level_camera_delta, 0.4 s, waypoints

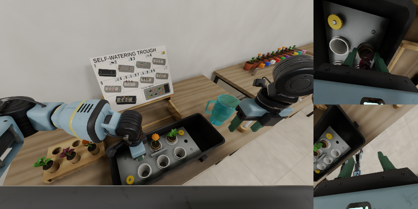R 303 342 219, 0 100 1, 100 0 0, 69. L -82 500 198, 0 100 0, -42 0 91, 50. Base. Head 0 46. Camera 1414, 0 72 70, 100 0 0

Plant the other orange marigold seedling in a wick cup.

L499470500 B500500500
